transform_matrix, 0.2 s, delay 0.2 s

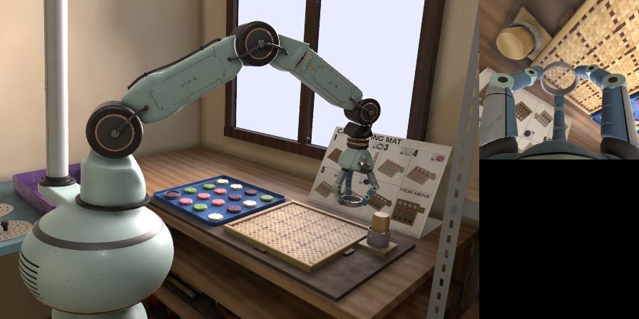R 553 -284 941, -1 1 -100, -27 96 1, 54, tips 0 -35 146, 30 18 146, -30 17 146. Base. Camera -440 -858 1349, 67 70 -26, 73 -69 2
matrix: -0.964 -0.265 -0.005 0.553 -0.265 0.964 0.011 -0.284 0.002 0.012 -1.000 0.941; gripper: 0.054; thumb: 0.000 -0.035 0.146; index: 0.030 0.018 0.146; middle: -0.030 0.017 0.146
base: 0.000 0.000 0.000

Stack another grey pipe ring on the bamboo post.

matrix: -0.964 -0.264 0.000 0.569 -0.264 0.964 0.007 -0.361 -0.002 0.006 -1.000 0.940; gripper: 0.039; thumb: 0.000 -0.026 0.144; index: 0.019 0.011 0.143; middle: -0.020 0.012 0.143
